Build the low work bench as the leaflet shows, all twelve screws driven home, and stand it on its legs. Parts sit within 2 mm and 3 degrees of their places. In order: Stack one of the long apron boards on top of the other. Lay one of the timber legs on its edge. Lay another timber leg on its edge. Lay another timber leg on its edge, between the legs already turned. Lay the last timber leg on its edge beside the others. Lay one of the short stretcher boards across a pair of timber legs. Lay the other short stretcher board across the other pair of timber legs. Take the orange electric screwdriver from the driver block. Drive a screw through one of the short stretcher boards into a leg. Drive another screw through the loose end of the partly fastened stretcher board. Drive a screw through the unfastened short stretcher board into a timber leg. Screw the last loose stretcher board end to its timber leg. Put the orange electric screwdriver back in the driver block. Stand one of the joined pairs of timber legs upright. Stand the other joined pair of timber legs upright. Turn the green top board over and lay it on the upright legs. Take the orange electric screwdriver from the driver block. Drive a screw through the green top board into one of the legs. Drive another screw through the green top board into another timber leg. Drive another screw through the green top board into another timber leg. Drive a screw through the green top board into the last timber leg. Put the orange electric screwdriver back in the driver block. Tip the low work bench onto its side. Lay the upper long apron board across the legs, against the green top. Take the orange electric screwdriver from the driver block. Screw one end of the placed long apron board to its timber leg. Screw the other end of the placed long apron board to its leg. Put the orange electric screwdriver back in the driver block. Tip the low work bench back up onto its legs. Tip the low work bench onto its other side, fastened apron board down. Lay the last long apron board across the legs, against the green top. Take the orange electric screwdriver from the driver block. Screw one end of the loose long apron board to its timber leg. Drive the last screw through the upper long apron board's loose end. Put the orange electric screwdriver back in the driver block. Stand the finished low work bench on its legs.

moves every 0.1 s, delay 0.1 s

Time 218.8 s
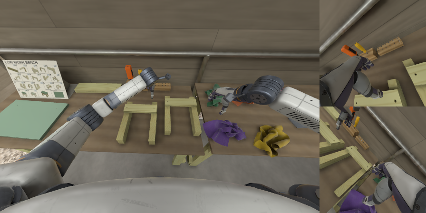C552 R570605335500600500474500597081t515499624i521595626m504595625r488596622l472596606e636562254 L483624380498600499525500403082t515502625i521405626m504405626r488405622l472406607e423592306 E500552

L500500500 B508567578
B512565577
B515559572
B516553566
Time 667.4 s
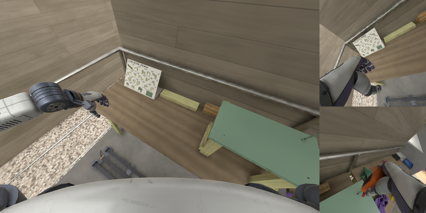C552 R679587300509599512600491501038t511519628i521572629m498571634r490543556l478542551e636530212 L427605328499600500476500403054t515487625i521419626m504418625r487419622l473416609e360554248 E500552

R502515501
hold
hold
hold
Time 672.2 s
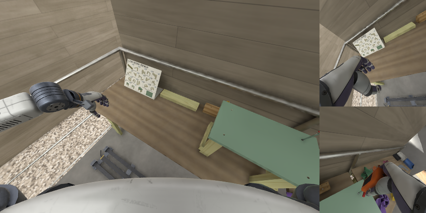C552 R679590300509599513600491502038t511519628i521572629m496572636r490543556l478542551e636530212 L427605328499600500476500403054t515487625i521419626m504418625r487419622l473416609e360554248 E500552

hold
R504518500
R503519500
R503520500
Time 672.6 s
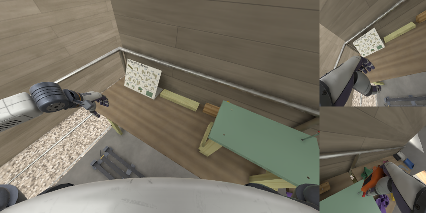C552 R679590300509599513600491502038t511519628i521572629m496572636r490543556l478542551e636530212 L427605328499600500476500403054t515487625i521419626m504418625r487419622l473416609e360554248 E500552

hold
hold
hold
hold
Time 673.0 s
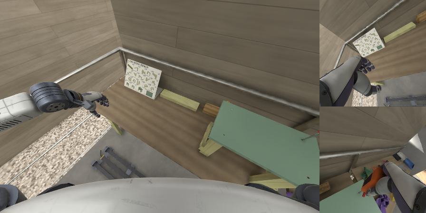C552 R679590300509599513600491502038t511519628i521572629m496572636r490543556l478542551e637530212 L427605328499600500476500403054t515487625i521419626m504418625r487419622l473416609e360554248 E500552

R503519501
hold
hold
hold
hold
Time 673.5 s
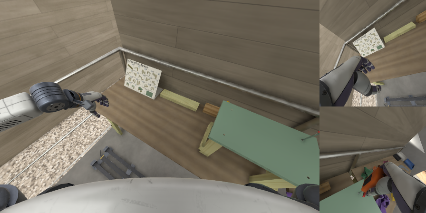C552 R679590300509599513600491503038t510519628i521572629m496572636r490543556l478542551e636530212 L427605328499600500476500403054t515487625i521419626m504418625r487419622l473416609e360554248 E500552

hold
hold
hold
hold
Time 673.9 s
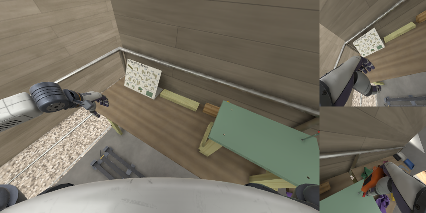C552 R679590300509599513600491502038t510519628i521572629m496572636r490543556l478542551e636530212 L427605328499600500476500403054t515487625i521419626m504418625r487419622l473416609e360554248 E500552

hold
hold
R503513500
R503508501
R503504501
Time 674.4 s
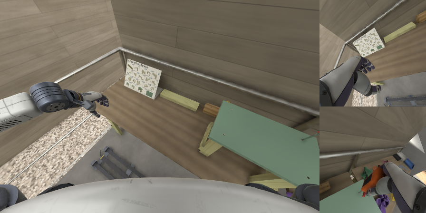C552 R679590300509599513600491502038t510519628i521572629m496572636r490543556l478542551e636530212 L427605328499600500476500403054t515487625i521419626m504418625r487419622l473416609e360554248 E500552

R502501500
R501500499
hold
R500501500
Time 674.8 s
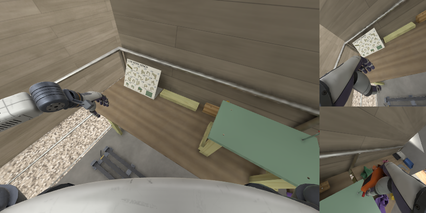C552 R678590300508599511600492501038t512519628i521572629m496571636r490543556l478542551e635529211 L427605328498600500476499403054t515487625i521419626m504418625r487419622l473416609e359554248 E500552

Rm503487498
hold
Rm502511499
Rm506512499
Rm507512499
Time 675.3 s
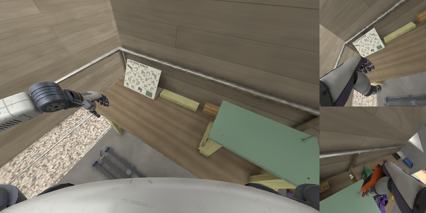C552 R678590300508599511600492501038t512519628i521572629m496572636r490543556l478542551e635530212 L427605328498600500476499403054t515487625i521419626m504418625r487419622l473416609e359554248 E500552

Rm506511498
Rm500510497
Rm497506497
hold
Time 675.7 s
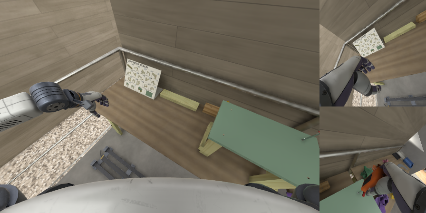C552 R678590300507599511600493501046t511519628i521572629m503589633r490543556l478542551e635530212 L427605328498600500476499403054t515487625i521419626m504418625r487419622l473416609e359554248 E500552

hold
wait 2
Rt500494499i501494499m504495498
Rt500492496i501492498m504477497
Rt500494497m502478497
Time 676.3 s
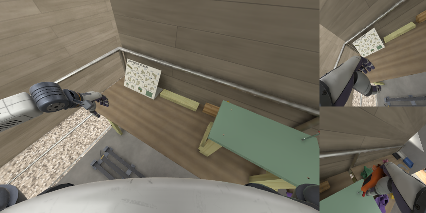C552 R678590300507599511600493501047t511518628i521572629m501589631r490543556l478542551e635530212 L427605328498600500476499403054t515487625i521419626m504418625r487419622l473416609e359554248 E500552

Rt500497497i500498499m501478495
Rt500499497i500502500m501479492
Rt500501497i500496499m501480491
Rt501506497m501480491
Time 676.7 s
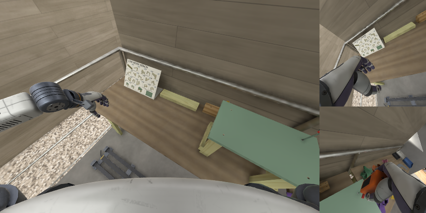C552 R678590300508599511600492500040t511512624i522567627m504567627r490543556l478542551e635530212 L427605328498600500476499403054t515487625i521419626m504418625r487419622l473416609e359554248 E500552

Rt502511497m501481490
Rt502513495m501481490
hold
hold
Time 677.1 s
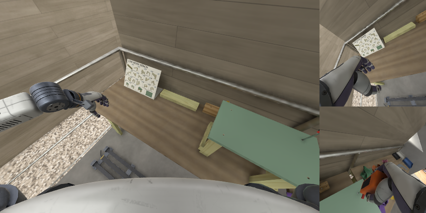C552 R678590300508599511600492501037t512513622i522564627m504565626r490543556l478542551e635530212 L427605328498600500476499403054t515487625i521419626m504418625r487419622l473416609e359554248 E500552

Rt501511495i500497499
Rt501513494i500496499
Rt503510502i501489497m502492497r500498509l501497508
Rt503523499i499483494m502485493r500498507l501498506
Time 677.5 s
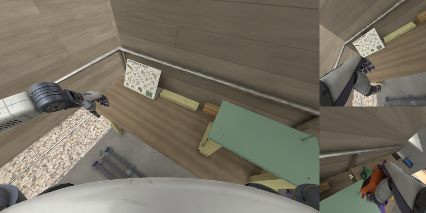C552 R678590300508599511600492501036t513514621i522565627m504565626r490543556l478542551e635530212 L427605328498600500476499403054t515487625i521419626m504418625r487419622l473416609e359554248 E500552

Rt505538493i498477491m501479490r500500502l500500502
Rt505544487i496475489m500476487r500500497l500500498
Rt505541489i496477491m499477489r500500497l500501498
Rt504533492i497480492m498481491r499500497l501501498
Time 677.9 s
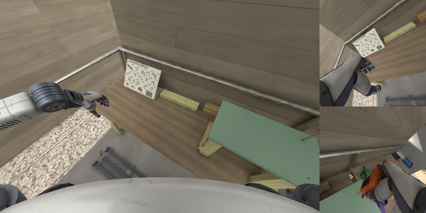C552 R678590300508599511600492500035t513514624i522564626m509565626r490541560l479540555e635530212 L427605328498600500476499403054t515487625i521419626m504418625r487419622l473416609e359554248 E500552

Rt504525496i500484495m498485494l501501498
Rt503517501i498494499m499494499r500500498l500500498
Rt503524501i497481494m498483494
Rt503523500
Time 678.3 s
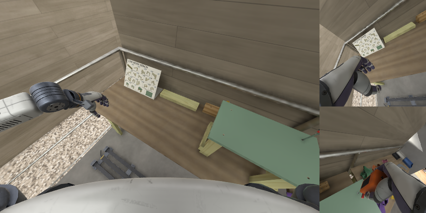C552 R678590300508599511600492500037t513514625i523566627m505567628r490541557l478541552e635530212 L427605328498600500476499403054t515487625i521419626m504418625r487419622l473416609e359554248 E500552

Rt503522499i498480493
Rt503522499m500482493
Ri497481494m499482494
Rt503522499
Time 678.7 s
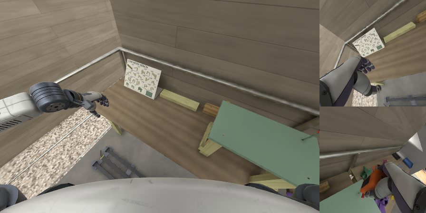C552 R678589300508599511600492501037t513515627i523566627m505567628r490541557l478541552e635530212 L427605328498600500476499403054t515487625i521419626m504418625r487419622l473416609e359554248 E500552

hold
hold
hold
R499505499
R499507499
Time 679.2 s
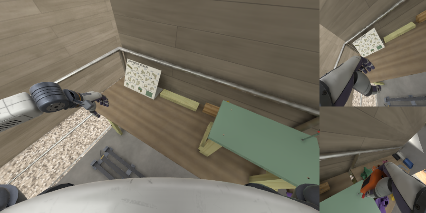C552 R678589300509599512600491501037t512516627i521567627m502568629r490541557l478541552e635530211 L427605328498600500476499403054t515487625i521419626m504418625r487419622l473416609e359554248 E500552

R500509499
R500511499
R500513499
R501515500
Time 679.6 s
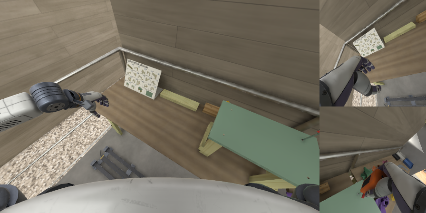C552 R679590300509599513600490501037t513516628i521567627m502568629r490541557l478541552e636530212 L427605328499600500476500403054t515487625i521419626m504418625r487419622l473416609e360554248 E500552

R501517500
R502519499
R502520498
R502521497
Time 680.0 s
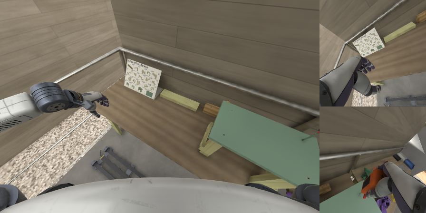C552 R679590301510598514599490502037t509516627i522566627m503569629r490541557l478541552e636530212 L427606328499600500476500403054t515487625i521419626m504418625r487419622l473416609e360554248 E500552

hold
hold
R503521498
hold
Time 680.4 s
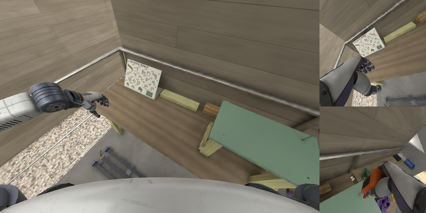C552 R679590301510598515599489502037t509516627i522566627m503569629r490541557l478541552e636529212 L427606328499600500476500403054t515487625i521419626m504418625r487419622l473416609e360554248 E500552

hold
R503515497
R503510497e502505502
R503504497
R502500497
R500497497
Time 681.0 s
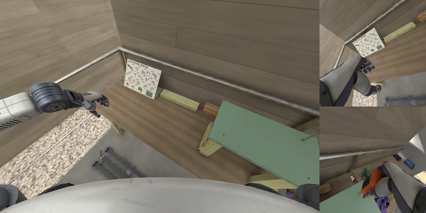C552 R679590300509599514600491502037t510516627i522566627m503569629r490541557l478541552e635530210 L427605328499600500476499403054t515487625i521419626m504418625r487419622l473416609e359554248 E500552

R499494498
R498492500500501502500
R499488503503499502500t500522499m502483494
R501486511504497502500t500524499i499482495m501485495
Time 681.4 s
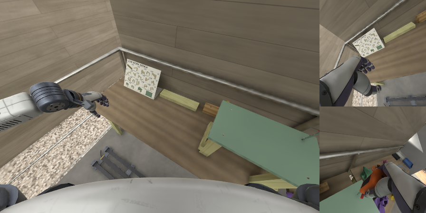C552 R678588299508599512600492501037t515514628i521566627m502566629r490541557l478541552e634530211 L426605328498600500476499403054t515487625i521419626m504418625r487419622l473416609e358554248 E500552

R501486521503494502500
R500491537502491501500i499481494
R500495550501489500500t500523499m502483495
R499500557500489500500
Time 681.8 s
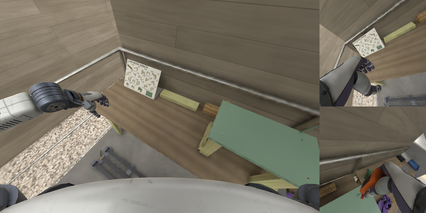C552 R678583306505599516600494506038t514515628i520567628m500567630r490541557l478541552e636533214 L427605328498600500476500403054t515487625i521419626m504418625r487419622l473416609e359554248 E500552

R499503555500489500500
R500512547501489500500
R501523538501489499500
R501537528501489499500
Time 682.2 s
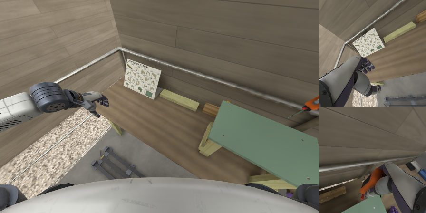C552 R678585329501599517597495524037t514514628i520567628m499567630r490541557l478541552e640542230 L426605328498600500476499403054t515487625i521419626m504418625r487419622l473416609e359554247 E500552

R500547521501488499500
R500553518500488500500
R499554517500489500500
R498553518501489500500
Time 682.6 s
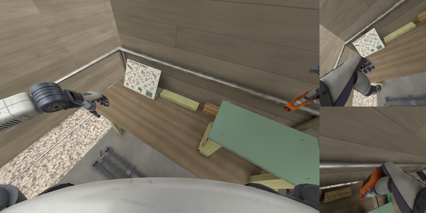C552 R678603340499599517592495539037t514514628i520567627m499566630r490541557l478541552e640548239 L427605328498600500476499403054t515487625i521419626m504418625r487419622l473416609e359554248 E500552

R497552519501489499500
R496552519501489499500
R496555518500488499500
R498552516500489500500
